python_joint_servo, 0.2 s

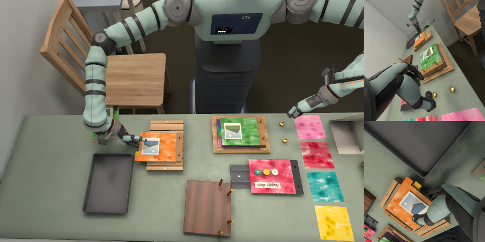R joints 65 81 -64 70 163 -81 110, 570 -361 55, 16 97 -18, -2 -18 -98, 39, tips 13 15 104, 20 67 105, 5 66 105. L joints 84 88 -68 116 128 -58 -11, 490 210 123, 0 1 -100, -37 93 0, 21, tips 13 -16 90, 14 -62 92, 5 -36 62. Torso joints 150. Base. Camera 892 -164 883, -45 -6 -89, -2 100 -5
right.servo_j([1.126, 1.413, -1.119, 1.223, 2.853, -1.422, 1.924])
right.gripper.move(0.039)
right.move_thumb(0.013, 0.015, 0.104)
right.move_index(0.020, 0.067, 0.105)
right.move_middle(0.005, 0.066, 0.105)
left.servo_j([1.471, 1.528, -1.183, 2.023, 2.227, -1.008, -0.200])
left.gripper.move(0.021)
left.move_thumb(0.013, -0.016, 0.090)
left.move_index(0.014, -0.062, 0.092)
left.move_middle(0.005, -0.036, 0.062)
torso.move(0.150)
base.move(0.000, 0.000, 0.000)

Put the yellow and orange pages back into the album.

right.servo_j([0.977, 1.350, -0.906, 1.157, 2.881, -1.508, 1.916])
right.gripper.move(0.025)
right.move_thumb(0.013, 0.026, 0.102)
right.move_index(0.019, 0.061, 0.104)
right.move_middle(0.005, 0.060, 0.103)
left.move_middle(0.005, -0.037, 0.062)
